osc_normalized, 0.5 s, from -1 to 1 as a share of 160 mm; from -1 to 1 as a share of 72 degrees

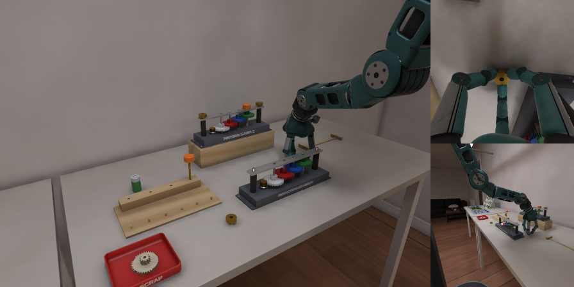R 509 -70 817, 0 0 -100, -94 34 0, 20, tips 0 -19 152, 16 9 151, -16 9 151. Base. Camera -151 546 1257, 83 -39 -40, -44 -90 -3

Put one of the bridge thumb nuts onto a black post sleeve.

[-0.005, 0.005, 0.172, 0.000, 0.000, 0.000, 0.93, 0.000, 0.000, 0.000, 0.000, 0.000, 0.000, 0.000, 0.000, 0.000, 0.000, 0.000, 0.000]
